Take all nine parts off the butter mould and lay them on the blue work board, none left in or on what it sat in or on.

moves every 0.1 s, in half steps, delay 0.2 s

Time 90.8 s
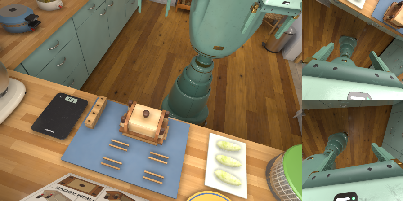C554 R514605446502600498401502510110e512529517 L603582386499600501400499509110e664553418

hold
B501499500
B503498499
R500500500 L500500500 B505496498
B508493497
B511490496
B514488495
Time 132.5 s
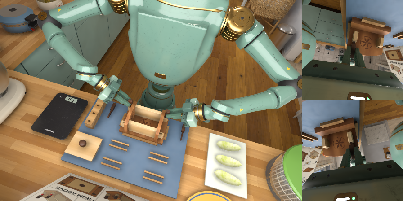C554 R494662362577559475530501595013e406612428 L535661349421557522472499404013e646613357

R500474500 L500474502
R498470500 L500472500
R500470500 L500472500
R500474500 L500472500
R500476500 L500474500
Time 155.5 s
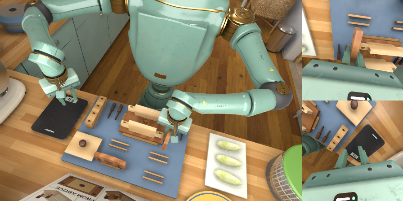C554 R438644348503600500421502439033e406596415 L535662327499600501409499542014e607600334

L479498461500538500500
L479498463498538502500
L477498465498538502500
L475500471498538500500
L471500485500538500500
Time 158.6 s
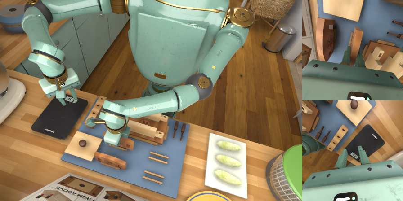C554 R438645348503600500421502439033e406596415 L486670322501600501528499596014e553610347

L500508502
L500508500
L502506500
L502506500
L502508500
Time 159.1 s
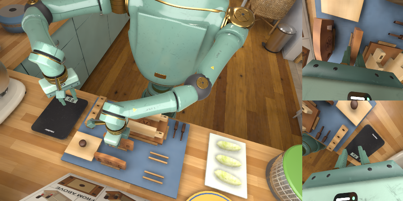C554 R438645348503600500421502439033e406596415 L485673322501600501528499596014e553611348

L500508502
L500506502
hold
hold
L502500500500500500516
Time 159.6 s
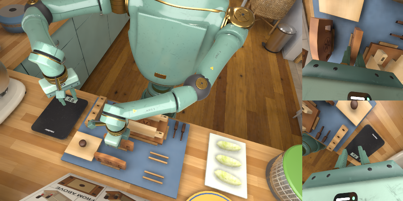C554 R438645348503600500421502439033e406596415 L485675323501600501528499596014e553612348

hold
hold
hold
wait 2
L500494500
L500486500
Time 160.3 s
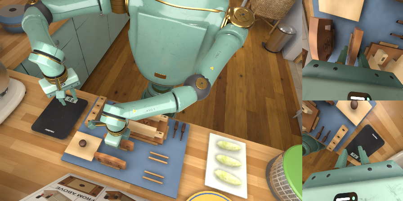C554 R438645348503600500421502439033e406596415 L486675322501600501528499596030e553612348

L500474500
L500464502
L500458502
L500458502
L504458504
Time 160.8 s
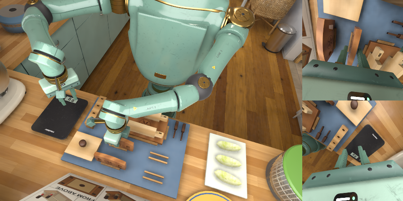C554 R438644348503600500421502439033e406596415 L486669322501600501528499596030e553610347

L510458506
L520464511
L531472517
L545480528
L555486534
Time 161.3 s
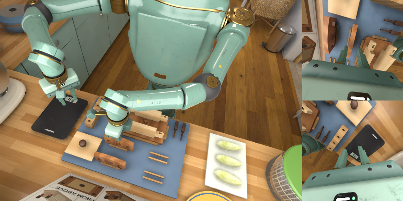C554 R438645348503600500421502439033e406596415 L488659324501600501529499596030e557605343

L555492532
L553496532
L549502532
L547508530
L537514523
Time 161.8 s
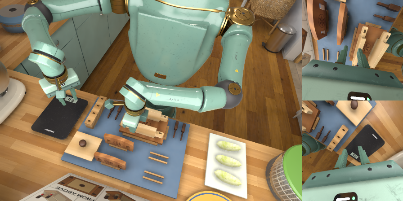C554 R438645348503600500421502439033e406596415 L502656332500600500528500596030e573605337

L525520515
L512526508
L504532504
L502532502
L502530502
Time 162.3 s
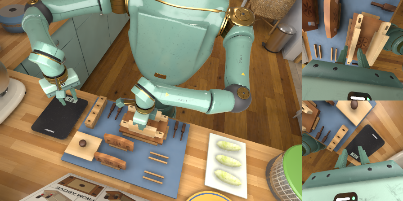C554 R438644348503600500421502439033e406596415 L509661336501600501528499596030e581608336

L500530500
L500528500
L500520500
L502512502
L502506502
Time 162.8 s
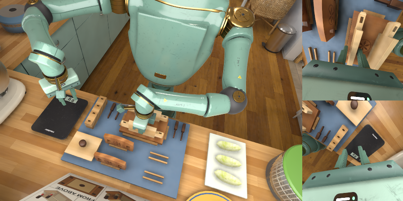C554 R438644348503600500421502439033e406596415 L509669336501600501528499596030e581613337

hold
hold
hold
L500498502500500500470
hold
L500500502
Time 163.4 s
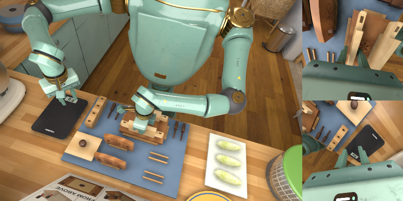C554 R438644348503600500421502439033e406596415 L509670337501600501528499596030e581615338

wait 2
L500498502
L500496502
L500494502
L500490502
L500488502
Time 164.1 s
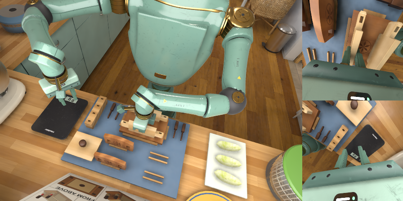C554 R438645348503600500421502439033e406596415 L509670337501600501528499596014e581614338

L500488502
L502484502
L502482500
L502478500
L500478500e500494498
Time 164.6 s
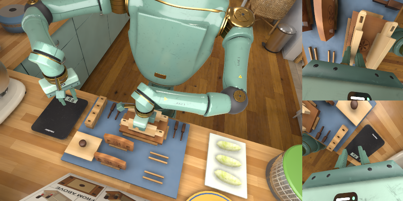C554 R438644348503600500421502439033e406596415 L509667337501600501529499596014e581612337

L500484502
L500490502
hold
hold
hold
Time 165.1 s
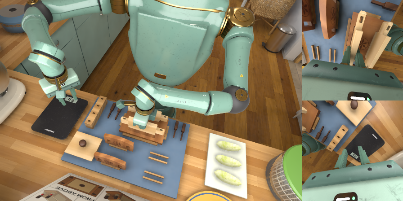C554 R438644348503600500421502439033e406596415 L509663337501600501528499596014e581611336

L510498496
L522496493
L539496485
L551498482
L561498476
L565496472
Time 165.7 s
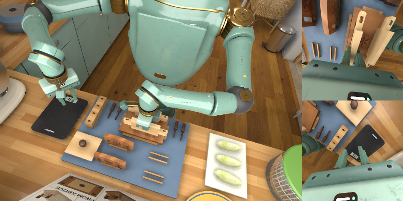C554 R438645348503600500421502439033e406596415 L513663335501600501528499596014e586610336

L555496468
L540498459
L520498445
L507498432
L499498430
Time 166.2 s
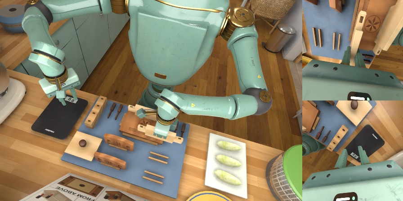C554 R438644348503600500421502439033e406596415 L528662327501600501529499596014e600610335

L495500430
L491502430
L483502429
L479504429
L476506435
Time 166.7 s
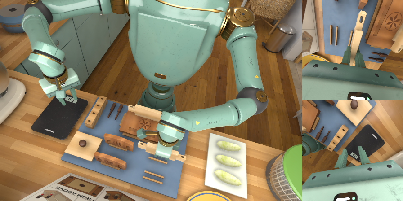C554 R438644348503600500421502439033e406596415 L528663308501600502529498596014e594609335

L480510447
L484512457
L491514476
L496516492
L498514500
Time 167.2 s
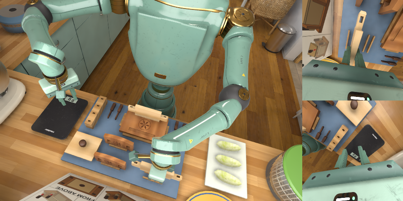C554 R438645348503600500421502439033e406596415 L523665292501600502529498596014e579609336

L498510500
hold
hold
hold
hold
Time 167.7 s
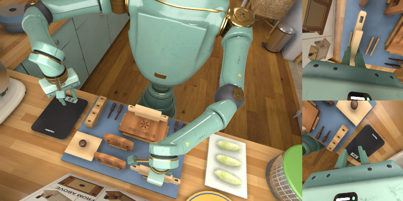C554 R438645348503600500421502439033e406596415 L522669291501600501529499596014e577610337

L500500500
L500502500
L500504500
L500504500
L500506502
L500506502
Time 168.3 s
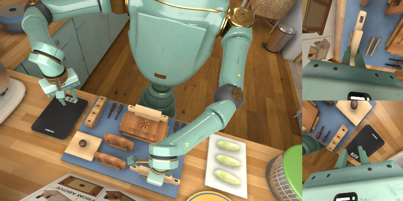C554 R438645348503600500421502439033e406596415 L522670291501600501528499596014e577610337

L502508500
L502508500
L500508500
L500506502
L500506502
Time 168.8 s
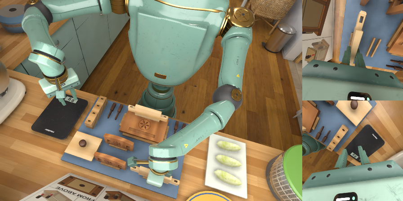C554 R438645348503600500421502439033e406596415 L522672291501600501528499596014e576611338

L500506502
L500504500
L500502500
hold
hold
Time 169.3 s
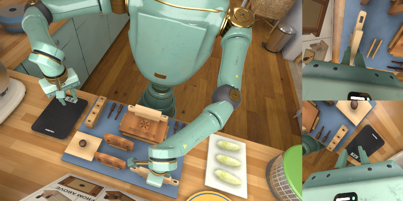C554 R438644348503600500421502439033e406596415 L522674291501600501529499596014e576612338

L500502500500500500517
hold
hold
hold
L502498502
hold
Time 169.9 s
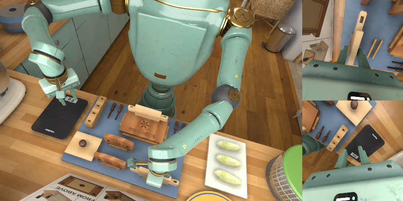C554 R438645348503600500421502439033e406596415 L522674291501600501529499596031e575612338

hold
hold
L500492500
L500484502
L500472502
L500462502
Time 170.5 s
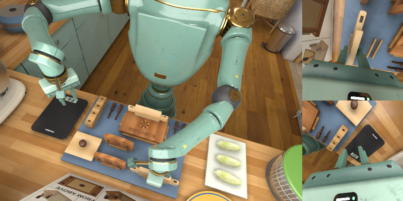C554 R438645348503600500421502439033e406596415 L522674291501600501529499596031e576612338

L500454502
L502456506
L499462520
L496470540
L494482564
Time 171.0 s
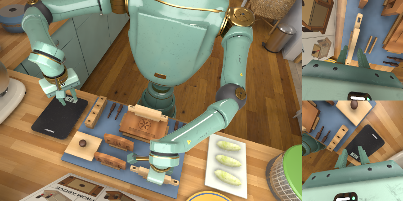C554 R438645348503600500421502439033e406596415 L522664291501600501529499596031e578608336

L491490584
L490492594
L490492598
L490494596
L488494598
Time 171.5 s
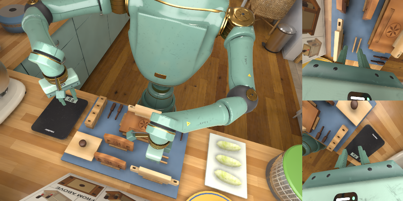C554 R438645348503600500421502439033e406596415 L520659309501600500529500596031e587608335

L490492598
L492492598
L490492596
L488494594e482496501
L491498584
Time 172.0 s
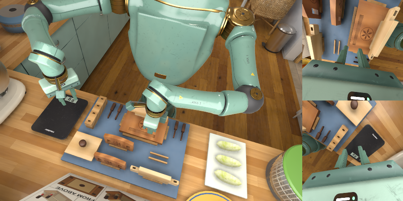C554 R438645348503600500421502439033e406596415 L517657334501600500528500596031e590606334

L493504572
L494510556
L497516538
L499524520
L500528510
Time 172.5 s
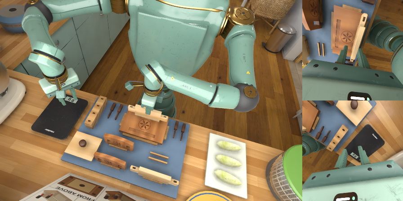C554 R438645349503600500421502439033e406596415 L515657354501600500528499596031e585605335

L500532504
L500532502
L500532500
L500530500e504530508
L500522500
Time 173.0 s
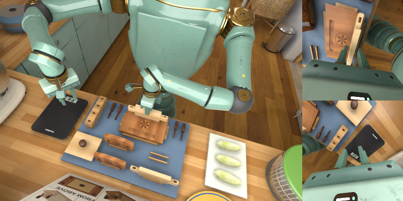C554 R438644348503600500421502439033e406596415 L515665357501600501529499596031e584611336

L500514502
L500506500
hold
hold
hold
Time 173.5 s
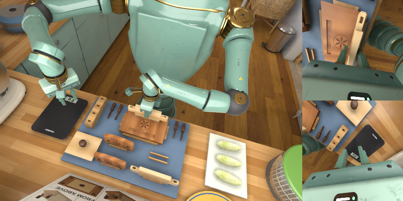C554 R438644348503600500421502439033e406596415 L515670357501600501529499596031e585616338

L502498502500500500469
hold
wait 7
L500496500
L500492502
L500488502
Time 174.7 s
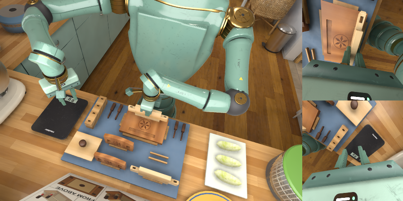C554 R438644348503600500421502439033e406596415 L515670357501600501529499596014e585616338

L500484502
L502480500
L504478496
L506476488
L515480471
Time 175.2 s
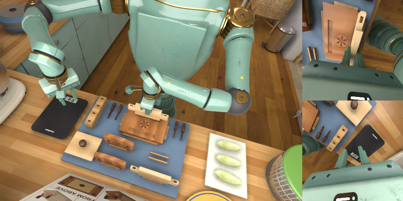C554 R438644348503600500421502439033e406596415 L515667357501600501529499596014e585613337

L526486455
L532492441
L536496435
L536496437e542506502
L534496439
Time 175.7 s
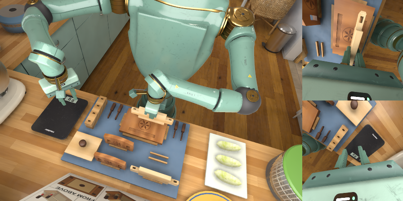C554 R438644348503600500421502439033e406596415 L520663348501600501529499596014e591610335

L532496439
L530496435
L521498433
L510502434
L498506436
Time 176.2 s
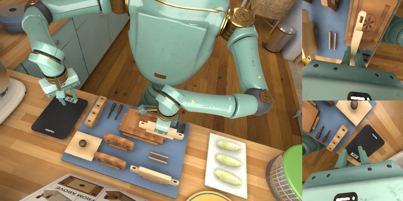C554 R438644348503600500421502439033e406596415 L529662330501600502529498596014e601610335

L492506438
L490510446
L492514460
L495518478
L496520492
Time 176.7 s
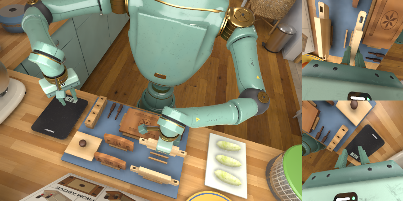C554 R438645348503600500421502439033e406596415 L529664313501600502529498596014e597611335

L498516498
L498510500
hold
hold
hold
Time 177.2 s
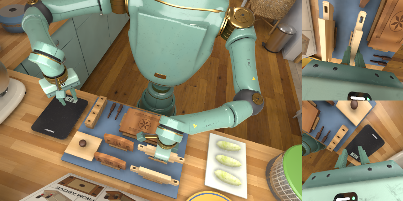C554 R438644348503600500421502439033e406596415 L528669310501600501529499596014e595614336

hold
L500500502
L500504502
L500506502
L500508500
L500508500
L500506500
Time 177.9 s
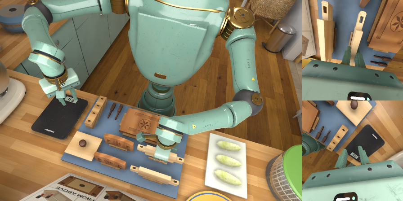C554 R438645348503600500421502439033e406596415 L528670310501600501529499596014e595614336

L500506500
L500508502
L500508502
L500506502
L500506500
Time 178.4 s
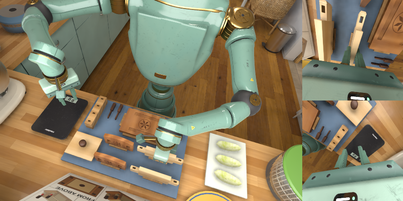C554 R438644348503600500421502439033e406596415 L527672310501600501528499596014e594616337

L502506500
hold
hold
L500502502500500500537
hold
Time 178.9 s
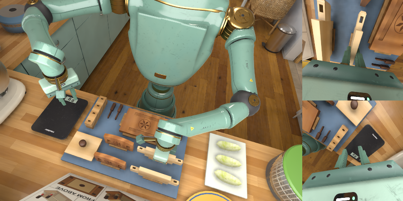C554 R438644348503600500421502439033e406596415 L527674310501600501529499596014e594616337

hold
hold
hold
hold
L500492500
L500484500
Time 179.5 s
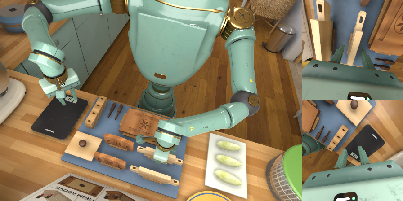C554 R438644348503600500421502439033e406596415 L527674310501600501529499596051e594617337

L502472500
L502462500
L500456500
L500456502
L508456504
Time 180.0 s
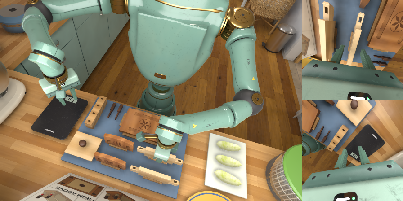C554 R438644348503600500421502439033e406596415 L528668310501600501529499596051e595614336

L520458507
L542460512
L559464516
L573468521
L581470523
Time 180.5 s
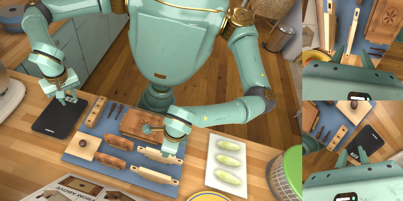C554 R438645348503600500421502439033e406596415 L534657312501600501529499596051e600607335

L585470523e583486519
L585470523
L585470525
L585468525
L583470525
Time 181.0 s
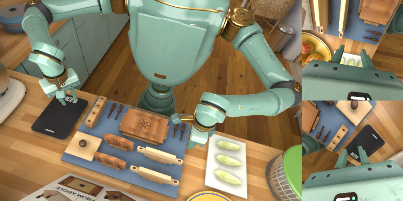C554 R438645348503600500421502439033e406596415 L555648317500600500529500596051e622602338

L577474523
L559480516
L538486509
L518494505
hold
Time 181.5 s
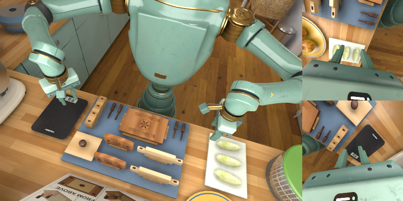C554 R438644349503600500421502439033e406596415 L574642323501600500529499596051e640597348

hold
hold
hold
hold
hold
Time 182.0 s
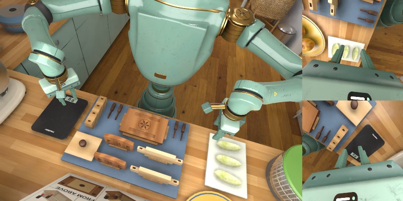C554 R438644348503600500421502439033e406596415 L575641323501600501529499596051e642596349

hold
hold
hold
hold
hold
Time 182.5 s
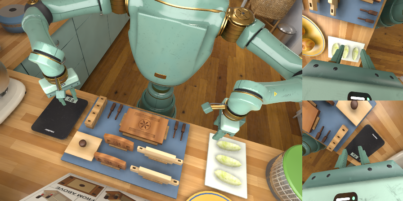C554 R438644348503600500421502439033e406596415 L575641323501600501529499596051e642596349

done
